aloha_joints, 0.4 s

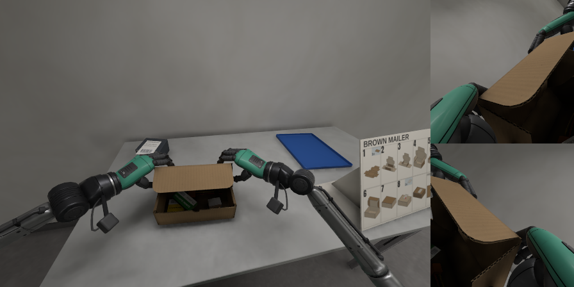R joints 6 36 -3 128 65 -42 -25, 495 -125 942, 49 43 -76, 55 53 65, 50, tips 16 15 124, 21 80 125, 4 79 125, -13 80 122, -28 82 109. L joints 43 65 -51 123 58 -13 6, 508 80 941, 45 -47 -76, -49 58 -65, 50, tips 16 -14 124, 21 -80 125, 4 -79 125, -13 -80 122, -28 -82 110. Torso joints 224. Base. Head -10 26. Camera 156 -16 1293, 81 -16 -56, -17 -98 3
[0.748, 1.132, -0.884, 2.141, 1.004, -0.223, 0.113, 0.52, 0.016, -0.014, 0.124, 0.021, -0.080, 0.125, 0.004, -0.079, 0.125, -0.013, -0.080, 0.122, -0.028, -0.082, 0.110, 0.100, 0.625, -0.054, 2.227, 1.142, -0.726, -0.434, 0.52, 0.016, 0.015, 0.124, 0.021, 0.080, 0.125, 0.004, 0.079, 0.125, -0.013, 0.080, 0.122, -0.028, 0.082, 0.109, 0.224, 0.000, 0.000, 0.000, -0.176, 0.453]

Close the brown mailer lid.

[0.458, 1.061, -0.681, 2.166, 0.669, -0.149, 0.171, 0.48, 0.016, -0.016, 0.124, 0.021, -0.077, 0.125, 0.004, -0.080, 0.125, -0.013, -0.080, 0.122, -0.028, -0.082, 0.110, -0.032, 0.612, -0.056, 2.249, 1.141, -0.534, -0.635, 0.50, 0.017, 0.016, 0.125, 0.021, 0.078, 0.125, 0.004, 0.080, 0.125, -0.013, 0.080, 0.122, -0.028, 0.081, 0.109, 0.224, 0.000, 0.000, 0.000, -0.175, 0.453]
